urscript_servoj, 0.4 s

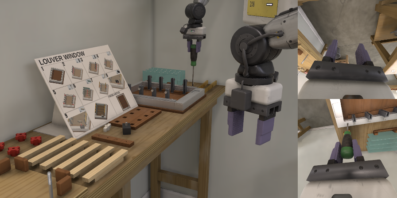R joints 24 120 -80 128 82 -33 137, 154 -556 229, -1 0 -100, 85 -52 -1, 29. L joints 32 91 -67 137 63 -66 87, 266 401 200, 0 1 -100, -57 82 0, 52. Torso joints 591. Base. Camera 527 1003 453, -10 -95 -28, -99 10 0
servoj([0.4195, 2.0934, -1.3945, 2.2387, 1.4249, -0.5845, 2.3988]) # right
rq_move(177) # right
servoj([0.5555, 1.5945, -1.1647, 2.3856, 1.1080, -1.1551, 1.5099]) # left
rq_move(115) # left
set_torso([0.591])
set_base([0.000, 0.000, 0.0000])

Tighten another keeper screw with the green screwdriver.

servoj([0.4040, 2.1060, -1.3796, 2.2409, 1.4537, -0.5817, 2.2082]) # right
rq_move(254) # right
set_base([0.000, 0.000, -0.0001])
